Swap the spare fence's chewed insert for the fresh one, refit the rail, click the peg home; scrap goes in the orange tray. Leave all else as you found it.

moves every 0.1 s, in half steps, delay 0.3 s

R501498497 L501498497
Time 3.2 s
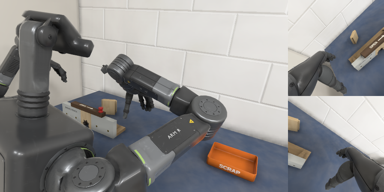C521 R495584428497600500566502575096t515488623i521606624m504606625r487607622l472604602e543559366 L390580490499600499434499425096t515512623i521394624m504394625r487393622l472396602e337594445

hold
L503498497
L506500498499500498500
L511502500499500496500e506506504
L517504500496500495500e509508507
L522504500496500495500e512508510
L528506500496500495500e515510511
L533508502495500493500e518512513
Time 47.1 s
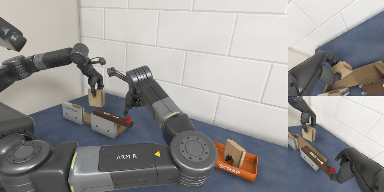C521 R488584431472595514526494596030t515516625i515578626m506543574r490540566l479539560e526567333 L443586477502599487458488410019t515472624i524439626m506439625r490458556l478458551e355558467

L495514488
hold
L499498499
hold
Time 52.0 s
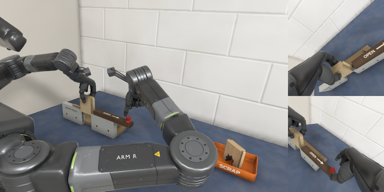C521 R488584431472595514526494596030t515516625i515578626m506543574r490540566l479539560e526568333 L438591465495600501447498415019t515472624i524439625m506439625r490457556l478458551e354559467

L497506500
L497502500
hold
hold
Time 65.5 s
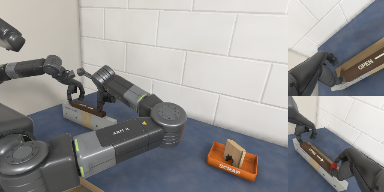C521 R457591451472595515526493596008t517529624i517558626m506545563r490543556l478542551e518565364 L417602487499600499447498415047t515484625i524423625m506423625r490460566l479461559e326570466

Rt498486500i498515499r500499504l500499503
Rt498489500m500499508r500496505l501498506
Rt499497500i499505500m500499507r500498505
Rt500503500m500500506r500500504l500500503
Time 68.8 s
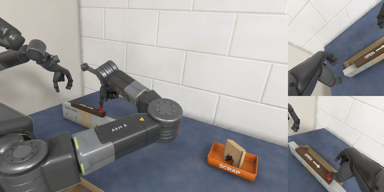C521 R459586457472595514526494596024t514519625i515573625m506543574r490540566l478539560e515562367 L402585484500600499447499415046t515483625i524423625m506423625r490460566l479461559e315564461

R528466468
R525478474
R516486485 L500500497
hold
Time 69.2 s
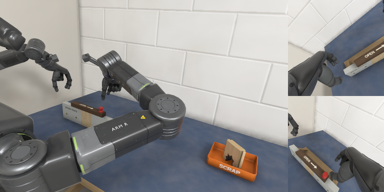C521 R463577453472595514526493596023t515520624i515573625m506543574r490540566l478539560e517559363 L402584484499600499447499415046t515483625i524423625m506423625r490460566l479461559e315564460

hold
R500498497
hold
hold
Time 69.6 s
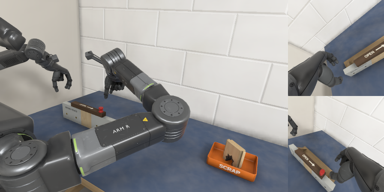C521 R465575451472595514526493596023t515520624i515573625m506543574r490540566l478539560e518559361 L402585484499600499447499415046t515483625i524423625m506423625r490460566l479461559e315564460

hold
L502498496
R500498497
L503496497
L503496497
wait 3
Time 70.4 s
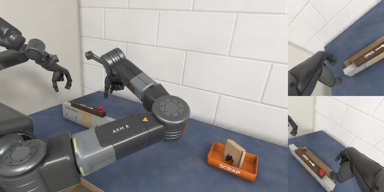C521 R465575451472595514526493596023t515520624i515573625m506543574r490540566l478539560e518558361 L402585484499600499447499415046t515483625i524423625m506423625r490460566l479461559e315564461

hold
hold
hold
hold
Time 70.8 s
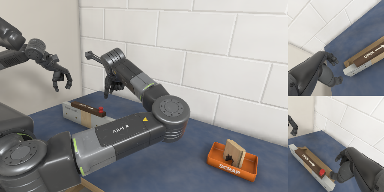C521 R465575451472595514526493596023t515520624i515573625m506543574r490540566l478539560e518558361 L402584483499600499447499415046t515483625i524423625m506423625r490460566l479461559e315564461

hold
hold
hold
hold
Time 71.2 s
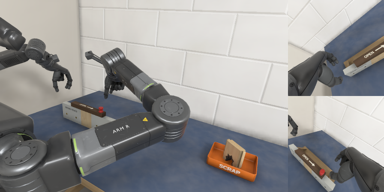C521 R465575451472595514526493596023t515520624i515573625m506543574r490540566l478539560e518558361 L402584483499600499447499415046t515483625i524423625m506423625r490460566l479461559e315564461

done
